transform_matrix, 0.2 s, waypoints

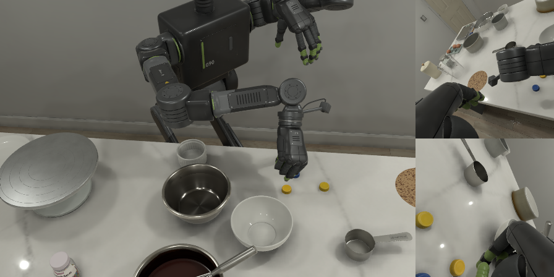R 622 -158 61, -11 -31 -95, 93 -37 2, 0, tips 22 36 100, 17 49 125, 5 41 66, -10 38 60, -22 37 54. L 436 22 282, 0 0 -100, -100 0 0, 96, tips 15 12 123, 21 -106 124, 4 -106 125, -13 -107 122, -28 -104 102. Camera 1150 -657 884, -65 35 -68, 55 83 -11
right matrix: 0.354 0.929 -0.105 0.622 0.878 -0.369 -0.307 -0.158 -0.324 0.016 -0.946 0.061; gripper: 0.000; thumb: 0.022 0.036 0.100; index: 0.017 0.049 0.125; middle: 0.005 0.041 0.066; ring: -0.010 0.038 0.060; little: -0.022 0.037 0.054
left matrix: 0.000 -1.000 -0.003 0.436 -1.000 0.000 0.001 0.022 -0.001 0.003 -1.000 0.282; gripper: 0.096; thumb: 0.015 0.012 0.123; index: 0.021 -0.106 0.124; middle: 0.004 -0.106 0.125; ring: -0.013 -0.107 0.122; little: -0.028 -0.104 0.102

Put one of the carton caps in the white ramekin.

right matrix: 0.274 0.960 -0.057 0.629 0.902 -0.277 -0.331 -0.158 -0.333 0.039 -0.942 0.055; thumb: 0.022 0.033 0.104; middle: 0.005 0.040 0.065; ring: -0.010 0.038 0.059
left matrix: 0.000 -1.000 -0.002 0.436 -1.000 0.000 0.001 0.022 -0.001 0.002 -1.000 0.282
